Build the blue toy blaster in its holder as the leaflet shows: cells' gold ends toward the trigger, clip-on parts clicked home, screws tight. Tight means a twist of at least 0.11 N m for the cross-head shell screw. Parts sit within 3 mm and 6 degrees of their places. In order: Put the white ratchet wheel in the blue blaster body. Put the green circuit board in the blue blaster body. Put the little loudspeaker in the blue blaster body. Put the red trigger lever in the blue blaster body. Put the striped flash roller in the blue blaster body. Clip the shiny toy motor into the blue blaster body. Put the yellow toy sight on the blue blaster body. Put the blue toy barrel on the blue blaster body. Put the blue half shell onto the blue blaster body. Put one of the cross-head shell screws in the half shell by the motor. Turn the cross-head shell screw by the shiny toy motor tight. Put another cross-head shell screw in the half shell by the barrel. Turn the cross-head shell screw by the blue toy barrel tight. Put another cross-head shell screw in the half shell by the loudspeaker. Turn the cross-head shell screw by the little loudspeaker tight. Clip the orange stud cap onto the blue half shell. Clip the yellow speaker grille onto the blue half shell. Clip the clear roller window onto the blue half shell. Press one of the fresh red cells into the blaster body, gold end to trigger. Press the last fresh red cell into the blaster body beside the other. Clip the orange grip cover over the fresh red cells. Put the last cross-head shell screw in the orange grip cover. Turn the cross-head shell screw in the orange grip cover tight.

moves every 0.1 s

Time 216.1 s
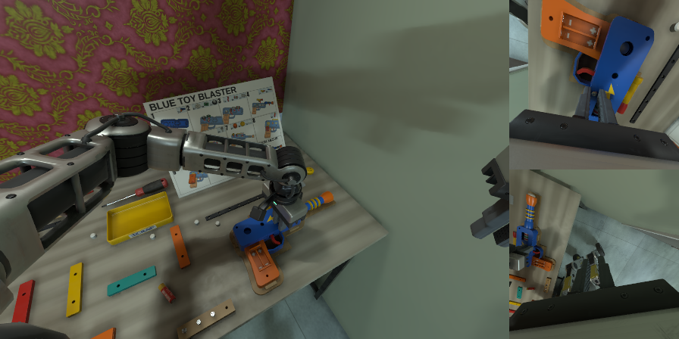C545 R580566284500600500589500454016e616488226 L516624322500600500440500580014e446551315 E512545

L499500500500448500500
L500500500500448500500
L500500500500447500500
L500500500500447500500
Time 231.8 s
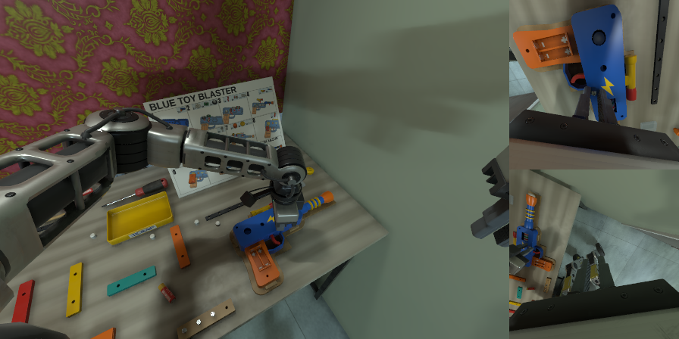C545 R580566284500600500589500454016e616488226 L516624322500600500486500599015e447549316 E512545

L500500500500448500500
L500500499500447500500
L500501499500447500500
L500501500500448500500
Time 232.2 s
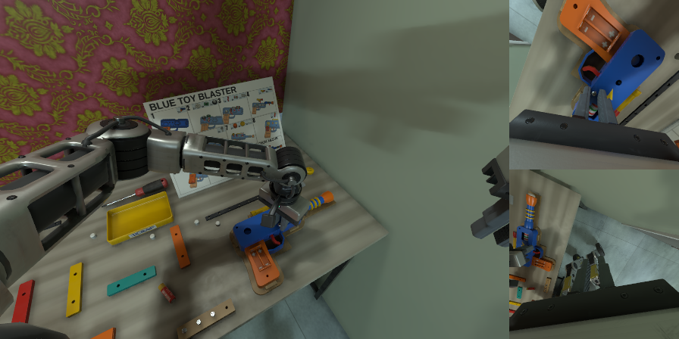C545 R580566284500600500589500454016e616488226 L516624322500600500419500559015e446552315 E512545

L500500500500448500500
L501500500500448500500
L501500500500448500500e501504498
L500500500500447500500
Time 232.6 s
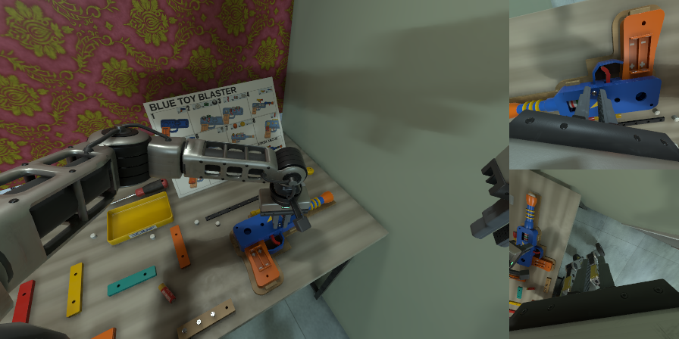C545 R580566284500600500589500454016e616488226 L517624322500600500401500483015e446555313 E512545

L500500500500447500500
L500500500500448500500
L500500501500448500500
L500500500500448500500
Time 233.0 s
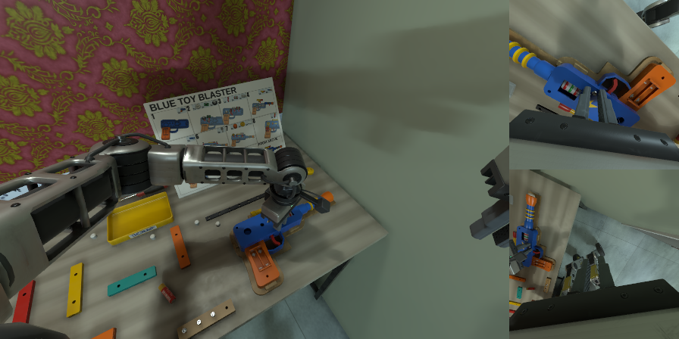C545 R579568284500600500589500454016e615490225 L516626322500600500443500418015e445560312 E512545

L500501500500459500500
L500501500500481500500
hold
L500499500500500500500
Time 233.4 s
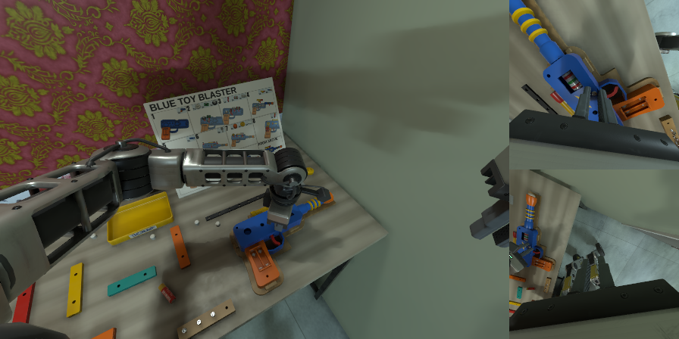C545 R579568284500600500589500454016e615490225 L516626322500600500467500406015e445563311 E512545

hold
L500500500
L500500500
hold
L500499500
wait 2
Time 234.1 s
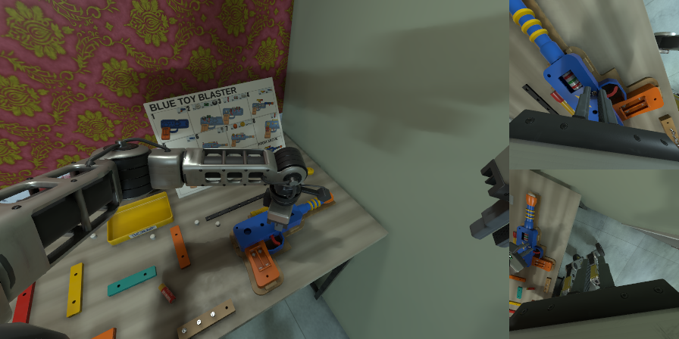C545 R579568284500600500589500454016e615490225 L516626322500600500467500406015e445562311 E512545

hold
L500500500500500500495
hold
L500500500500500500497
hold
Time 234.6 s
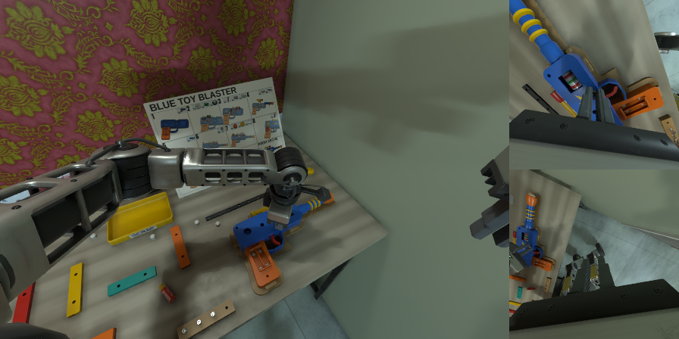C545 R579568284500600500589500454016e615490225 L516626322500600500467500406008e445562311 E512545

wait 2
L500500500500500500497
L500501500
L500501500500511500500
L500501500500533500500
L500501500500548500500
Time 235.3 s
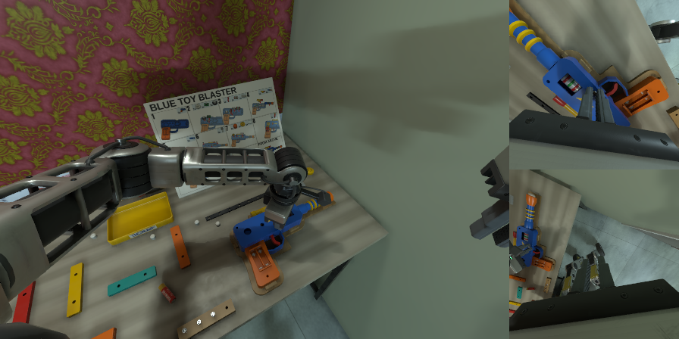C545 R579568284500600500589500454016e615490226 L516626322500600500446500416008e445561312 E512545

L500501500500552500500
L500501500500552500500
L500501500500552501500
L500501500500552500500
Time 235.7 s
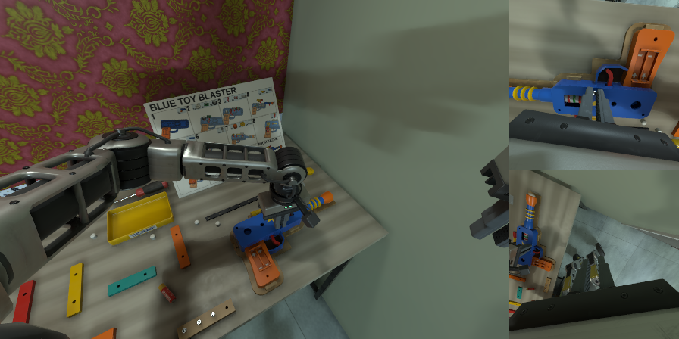C545 R579568284500600500589500454016e615490226 L516626322500600500402500479008e445558313 E512545

L500501500500553500500
L500501500500553500500
L500501500500552500500
L501501500500552500500
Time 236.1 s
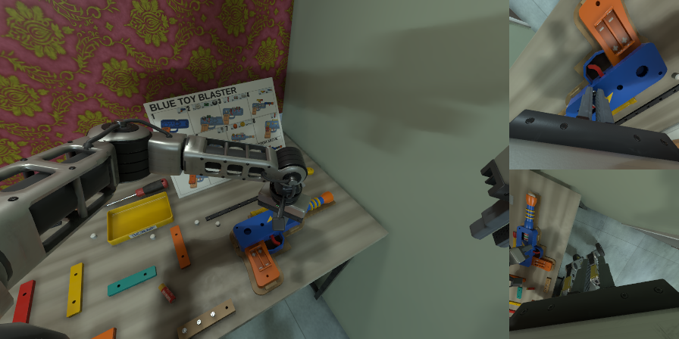C545 R579568284500600500589500454016e615490226 L516626322500600500417500555008e446554314 E512545

L501501500500553500500
L501501500500553500500
L500501500500552500500
L500501500500552499500
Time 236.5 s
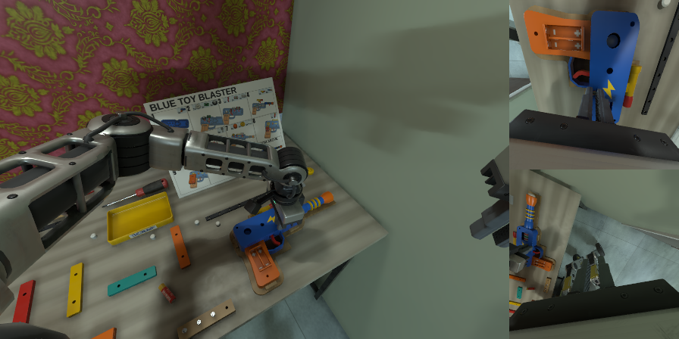C545 R579568284500600500589500454016e615490226 L516626322500600500481500598008e447551315 E512545

L501501500500553499500e502491502
L501501500500553500500
L500501500500552500500
L500501500500552500500
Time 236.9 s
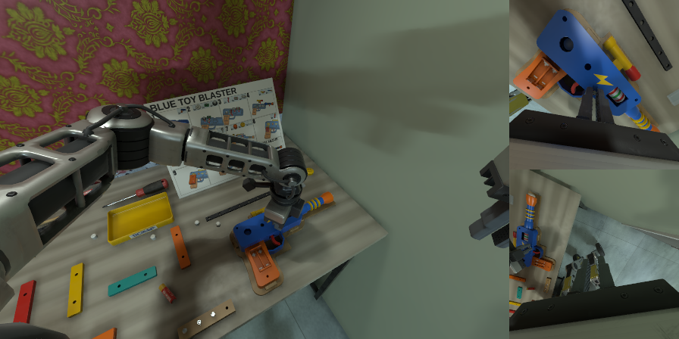C545 R579568284500600500589500454016e615490226 L516626322500600500557500582008e448548316 E512545

L501501500500552500500
L501500500500553500500
L500500500500553500500
L500500500500552500500
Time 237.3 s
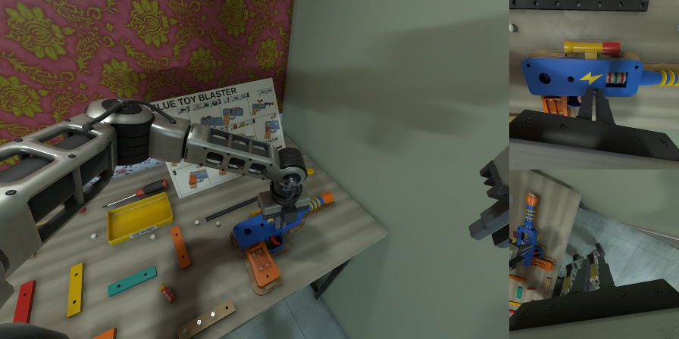C545 R579568284500600500589500454016e615490226 L516626322500600500599500516008e448546316 E512545

L500500500500552500500
L500500500500553500500
L500500500500553500500
L500500500500552500500
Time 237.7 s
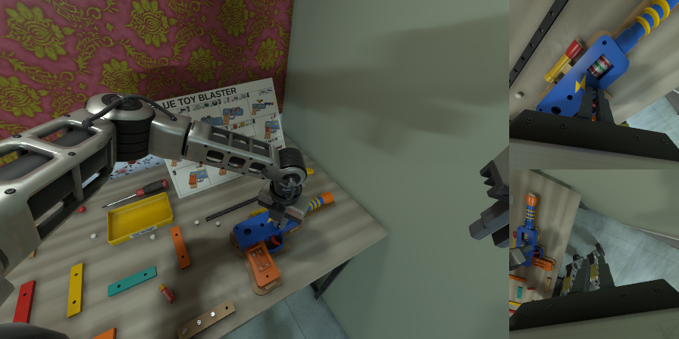C545 R579568284500600500589500454016e615490226 L516626322500600500580500440008e449545317 E512545

L500500500500552500500
L500500500500541500500
L500500500500520500500
hold
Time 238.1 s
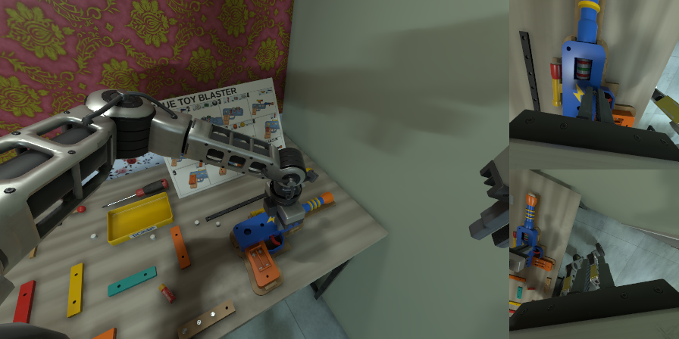C545 R579568284500600500589500454016e615490226 L516626322500600500535500406008e449543317 E512545

hold
L500500500500499500507
hold
hold
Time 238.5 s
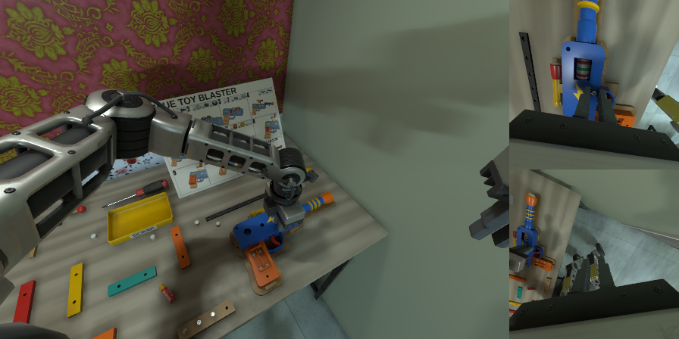C545 R579568284500600500589500454016e615490226 L516626322500600500536500407015e449543317 E512545

hold
L499500500500496500500
L499500500500478500500
L500500500500459500500
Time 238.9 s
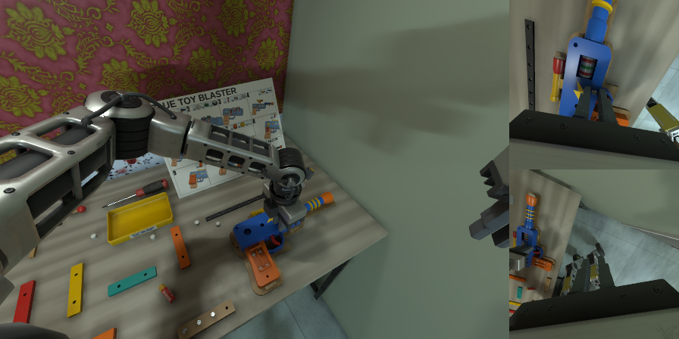C545 R579568284500600500589500454016e615490226 L516626322500600500556500417015e449544317 E512545

L500500500500450500500
L500499500500447500500
L501499500500447500500
L500500500500448500500
